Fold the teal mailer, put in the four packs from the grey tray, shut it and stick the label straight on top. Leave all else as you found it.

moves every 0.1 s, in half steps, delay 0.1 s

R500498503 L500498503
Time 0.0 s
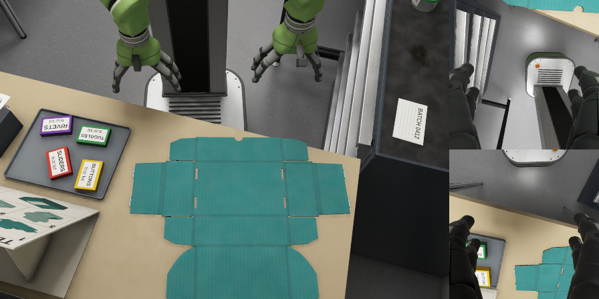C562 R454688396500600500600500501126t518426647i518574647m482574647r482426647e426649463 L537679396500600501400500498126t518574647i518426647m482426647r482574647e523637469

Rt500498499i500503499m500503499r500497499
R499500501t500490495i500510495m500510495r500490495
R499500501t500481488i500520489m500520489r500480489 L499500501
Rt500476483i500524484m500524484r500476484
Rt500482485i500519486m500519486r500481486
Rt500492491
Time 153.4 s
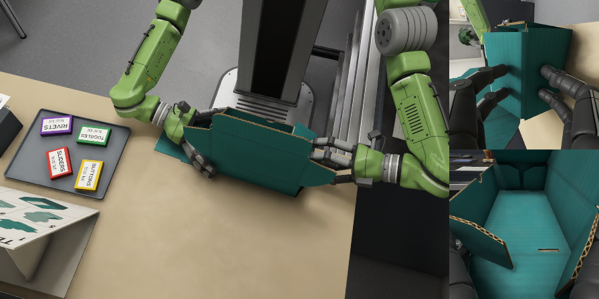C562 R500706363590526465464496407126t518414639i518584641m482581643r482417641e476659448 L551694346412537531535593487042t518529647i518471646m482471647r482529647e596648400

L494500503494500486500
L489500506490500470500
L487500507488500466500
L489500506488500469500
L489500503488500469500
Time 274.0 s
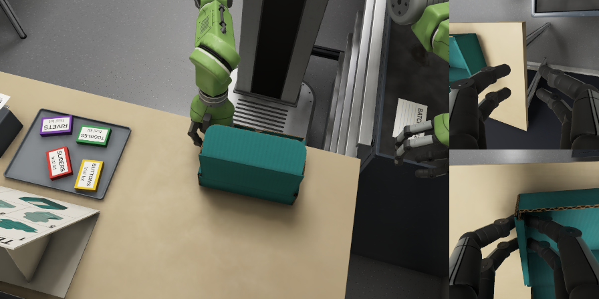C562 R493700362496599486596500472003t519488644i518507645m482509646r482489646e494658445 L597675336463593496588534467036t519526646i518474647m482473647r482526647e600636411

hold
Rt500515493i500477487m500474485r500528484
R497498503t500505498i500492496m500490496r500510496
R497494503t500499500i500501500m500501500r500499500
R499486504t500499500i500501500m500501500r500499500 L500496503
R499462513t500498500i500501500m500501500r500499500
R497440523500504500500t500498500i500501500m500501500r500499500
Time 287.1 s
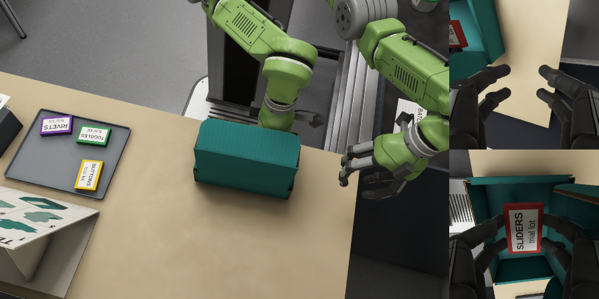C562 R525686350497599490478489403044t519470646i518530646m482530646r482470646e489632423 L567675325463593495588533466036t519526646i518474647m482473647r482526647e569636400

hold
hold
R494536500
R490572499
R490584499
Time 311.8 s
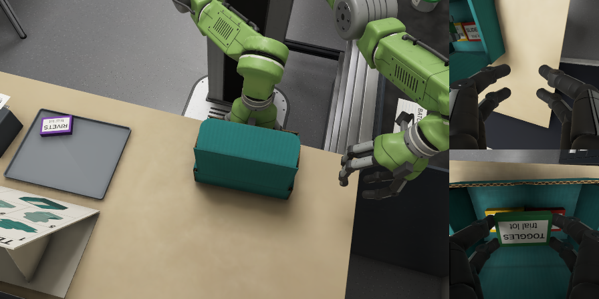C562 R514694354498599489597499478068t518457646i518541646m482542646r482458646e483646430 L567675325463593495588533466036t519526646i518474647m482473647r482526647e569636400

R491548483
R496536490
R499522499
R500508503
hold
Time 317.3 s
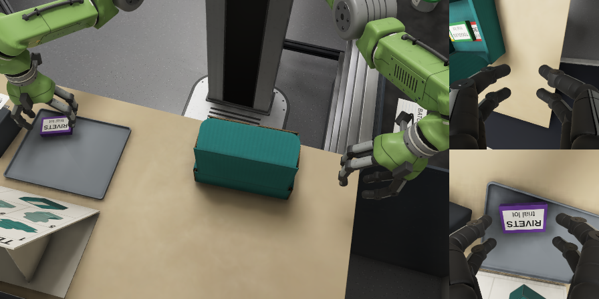C562 R395701377501600494600499508083t518450647i518550646m482549647r482451647e440654441 L566675325463593495588533466036t519526646i518474647m482473647r482526647e569636400

R499530501
R500522503
R500512503
hold
hold
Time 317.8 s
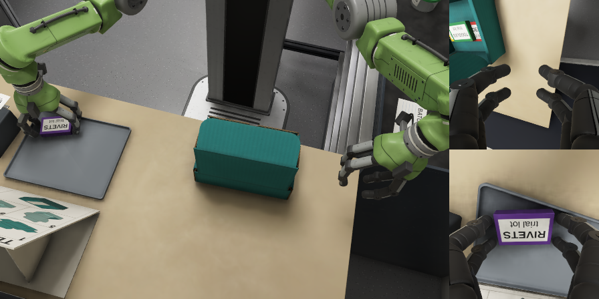C562 R395707377501600493600500509083t518450647i518550646m482549647r482451647e441657442 L566675325463593495588533466036t519526646i518474647m482473647r482526647e569636400

Rt500502500i500497500m500498500r500503500
Rt500508500i500495500m500493500r500508500
Rt500510500i500495500m500491500r500505500
Rt500502500i500495500m500496500r500505500
Rt500495500i500495500m500501500r500505500
Rt500500499i500498500m500499500r500501500
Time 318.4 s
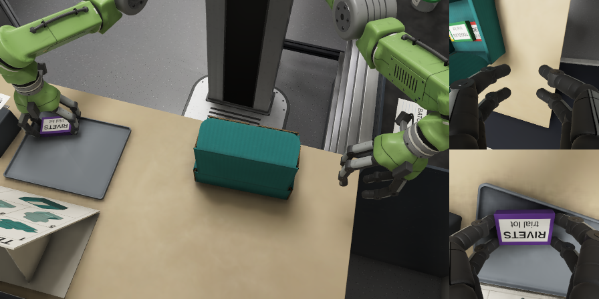C562 R395707377501600493600500509074t518456647i518545646m482545647r482456647e441657442 L566675325463593495588533466036t519526646i518474647m482473647r482526647e569636400

Rt500514499i500482499m500482498r500518498
Rt500527495i500465493m500464492r500535492
Rt500532493i500454487m500454486r500546486
Rt500529493i500458488m500458488r500542488
R499494501t500525495i500463491m500463491r500536491
R500466500t500522496i500467493m500467493r500532493
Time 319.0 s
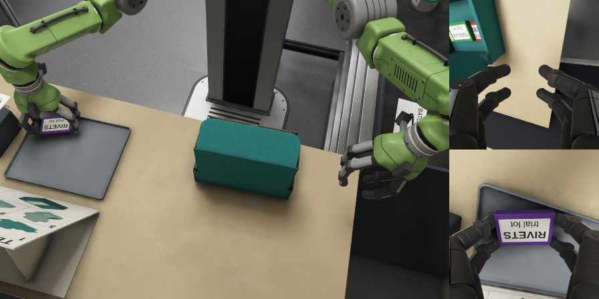C562 R395707377501600493600500509068t518459646i518543646m482543647r482459646e441657442 L566675325463593495588533466036t519526646i518474647m482473647r482526647e569636400

R506436500t500519497i500470494m500470494r500529494
R530430501500502500500t500518497i500472495m500472495r500527495
R555440501499506499500t500517497i500473495m500473495r500526495
R579460499499508499500t500517498i500474496m500474496
R593478496500510500500r500525496
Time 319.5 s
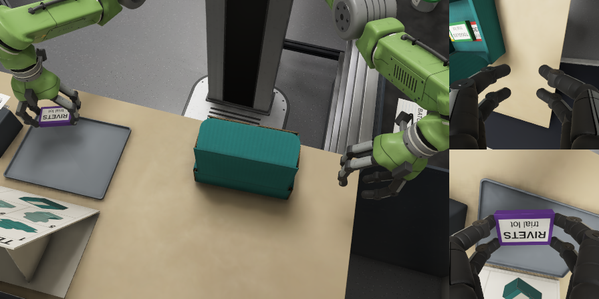C562 R401694377500600492600500507069t518458646i518543646m482543647r482458646e443652443 L566675325463593495588533466036t519526646i518474647m482473647r482526647e569636400

R602488496499510499500
R602488496499510499500
R600490498500510497500i500473495m500473495r500527495
R599490496500510497500
R599490496499512499500
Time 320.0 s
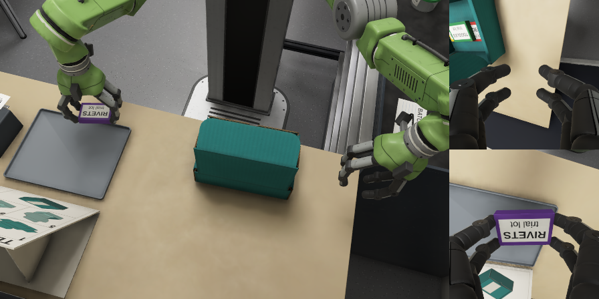C562 R427690375499600491600501497069t518458646i518543647m482543647r482458647e455651449 L567675325463593495588533466036t519526646i518474647m482473647r482526647e569636400

R600488495499512499500
R600488495497510497500
R598488495497510497500e520494503
R598486498499510499500e518494498
R600486500499510499500
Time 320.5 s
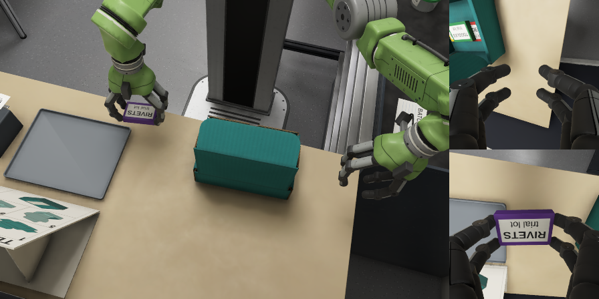C562 R454687373498599489599501486069t518458646i518543647m482543647r482458647e461649453 L567675325463593495588533466036t519526646i518474647m482473647r482526647e569636400

R600488498499510499500
R600490492500508497500
R599494488499506496500
R597498484
R596500479499502499500
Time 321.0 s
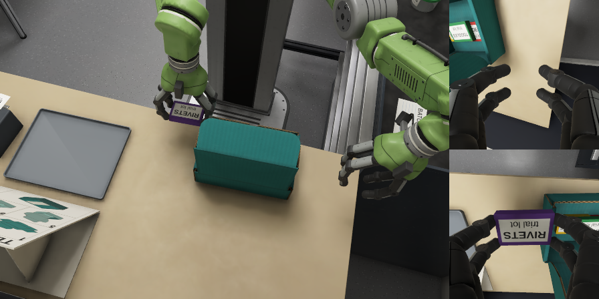C562 R482684371497599488598500478069t518458646i518543647m482543647r482458647e467645450 L567675325463593495588533466036t519526646i518474647m482473647r482526647e569636400

R596498474
R590502471
R582506468
R569512464e538498450 Le500498497
R555514461
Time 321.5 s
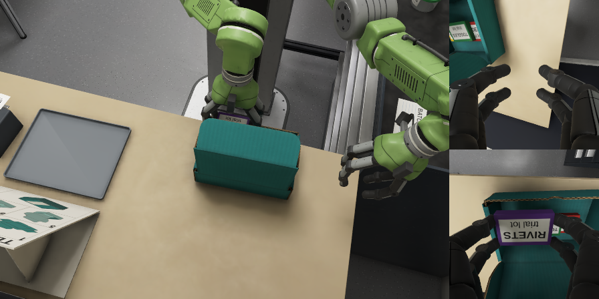C562 R507686363497599489597500477069t518458646i518543647m482543647r482458647e478642438 L567675325463593495588533466036t519526646i518474647m482473647r482526647e569636400

R531508474
hold
hold
hold
hold
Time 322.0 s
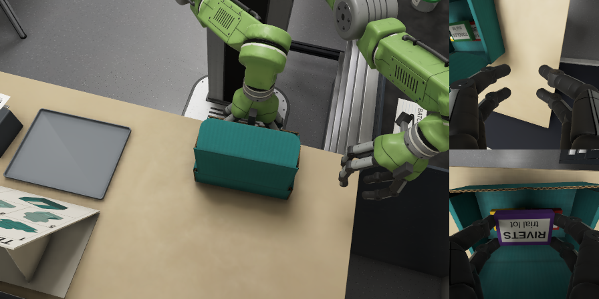C562 R515688357497599488597500477069t518458646i518543647m482543647r482458647e482642432 L567675325463593495588533466036t519526646i518474647m482473647r482526647e569636400

hold
R497500500
hold
hold
hold
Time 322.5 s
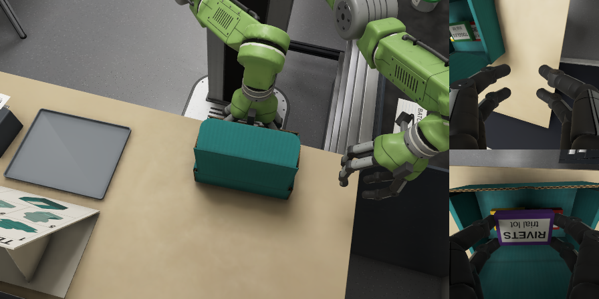C562 R514688357498599488597500477069t518458646i518543647m482543647r482458647e482642432 L567675325463593495588534466036t519526646i518474647m482473647r482526647e569636400

R497518492e499496493
R494540480
R493546473
R493540473
R494530483
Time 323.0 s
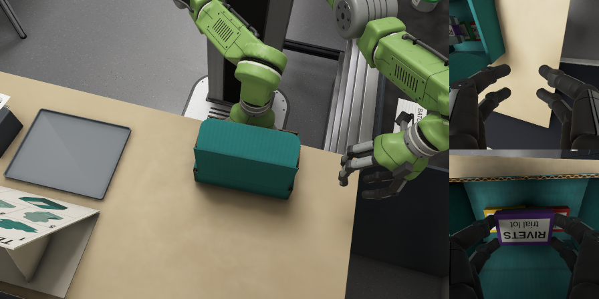C562 R513696353497599488597500477069t518458646i518543646m482543647r482458647e482642430 L567675325463593495588533466036t519526646i518474647m482473647r482526647e569636400

R497522497
R497510503
hold
hold
hold
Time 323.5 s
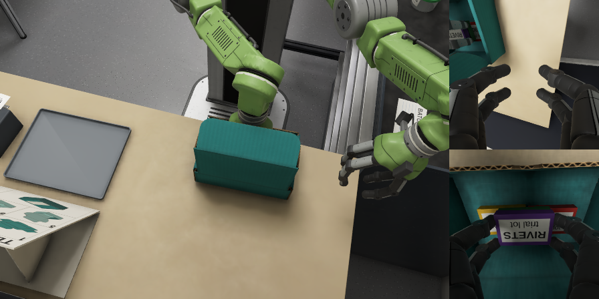C562 R513700351498599488597500477069t518458646i518543646m482543647r482458647e482644428 L567675325463593495588533466036t519526646i518474647m482473647r482526647e569636400

Rt500513498i500480497m500479497r500520497
R500500503t500505500i500493500m500493500r500507500
Rt500499500i500501500m500501500r500499500
Rt500499500i500501500m500501500r500499500
R499500501t500498500i500502500m500502500r500499500
Rt500498500i500502500m500502500r500498500
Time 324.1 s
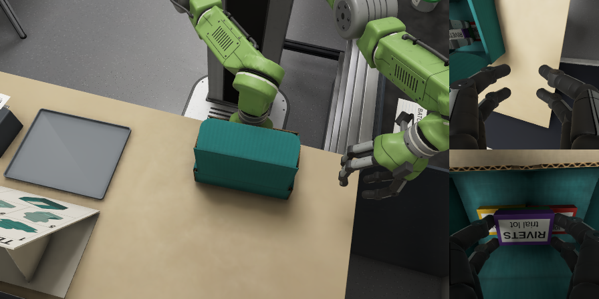C562 R513700351498599488597500477073t518456646i518545646m482545647r482456647e482644428 L567675325463593495588533466036t519526646i518474647m482473647r482526647e569636400

Rt500495500i500505500m500505500r500495500
Ri500504500m500504500
Ri500502500m500502500r500497500
hold
R499494504 L496500501
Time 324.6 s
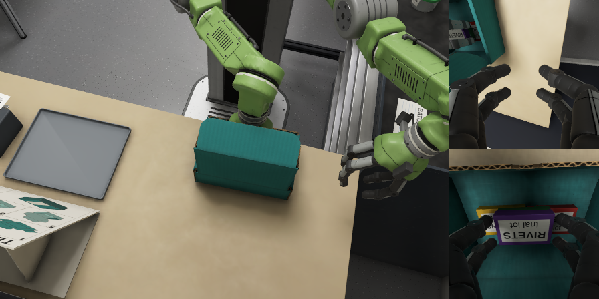C562 R513700351498599488597500477082t518451647i518549647m482549647r482451647e482644428 L567675325463593495588533466036t519526646i518474647m482473647r482526647e569636400

R502470516 L487504490504498504500
R506444528 L477510480507494507500
R510432538501506499500 L471514475509494508500
R513432544501514499500 L471516475507494510500
R510442535501522499500 L471514475507494510500
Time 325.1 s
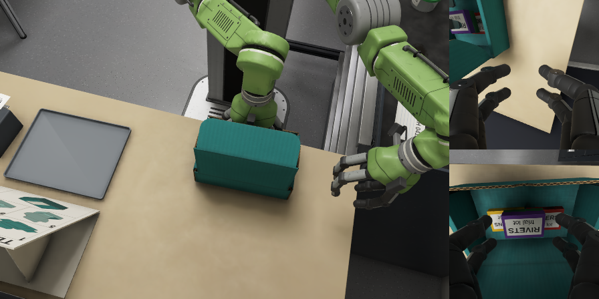C562 R515688357498599488597499474083t518451646i518549647m482549647r482451647e482641432 L562678320458591500587540471036t519526646i518474647m482473647r482526647e569635395

R509454523503530497500 L472516478506494508500
R507460515504536496500 L470518476506494508500
R509462514503536494500 L470518476506494508500
R507462515501536496500 L472518486504494507500
R506464517503536497500e504478499 L472520497504496507500
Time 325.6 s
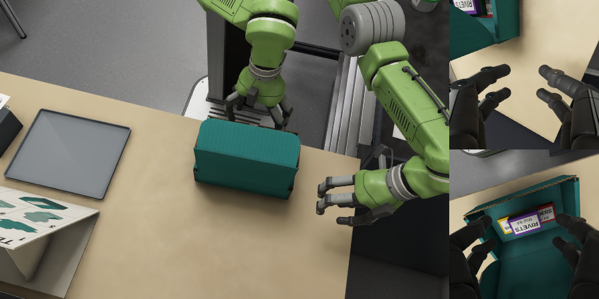C562 R518677362498599490584496447083t518451646i518549647m482549647r482451647e483633434 L554683313450587504584549479036t519526646i518474647m482473647r482526647e569634387

R507462515503534494500e504482496 L470518502501498507500
R506460511501534493500e503482494 L470518502501500507500
R506460506503534491500e501480490 L472520503503500506500
R506462503504534490500e501480487 L472522506501500504500
R506460503504534490500e503480486 L472522509500500506500
